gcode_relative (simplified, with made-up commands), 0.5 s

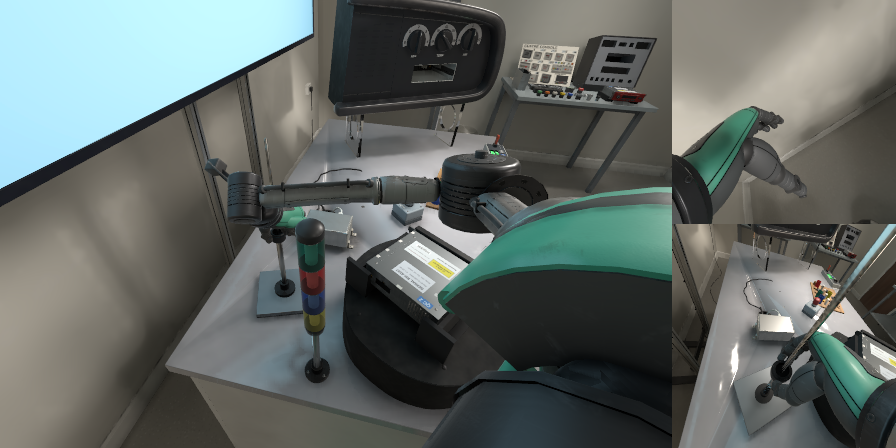R 529 -300 973, 31 4 -95, 14 -99 0, 32, tips 15 26 124, 24 73 125, 6 73 126, -10 43 56, -22 42 51. L 450 280 946, -1 0 -100, -82 -57 1, 96, tips 15 12 123, 21 -106 124, 4 -106 125, -13 -107 122, -28 -104 102. Base. Head -42 38. Camera 83 -57 1411, 56 -53 -64, -67 -74 3

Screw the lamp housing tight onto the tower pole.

T1 G91 G1 X0.1 Y-0.4 Z-0.4 A0.1 B0.3 C-0.5 S37.9
T1 M100 (thumb) -0.4 -4.4 0.1
T1 M100 (index) 0.3 3.2 0.3
T1 M100 (middle) 0.2 3.4 0.3
